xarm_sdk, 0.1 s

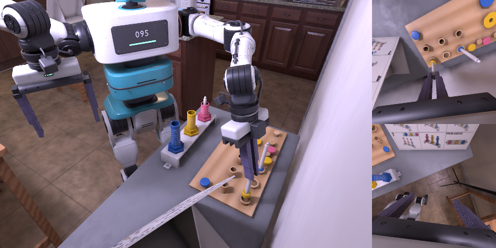R 393 -299 247, 0 0 -100, 0 -100 0, 128. L 682 97 138, 31 8 -95, -26 97 0, 11. Base. Camera 960 -245 626, -69 36 -62, 46 89 0
right.set_servo_cartesian([393.0, -299.0, 247.0, -180.0, 0.0, -0.1])
right.set_gripper_position(850)
left.set_servo_cartesian([681.7, 96.8, 137.7, -179.9, 18.5, -165.1])
left.set_gripper_position(71)
base.move(0.0, 0.0, 0.0)

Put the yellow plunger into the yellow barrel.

right.set_servo_cartesian([392.9, -299.0, 247.1, -180.0, 0.0, -0.1])
left.set_servo_cartesian([658.4, 96.3, 166.7, -179.9, 18.3, -165.1])
left.set_gripper_position(0)
base.move(-0.1, 0.0, 0.0)
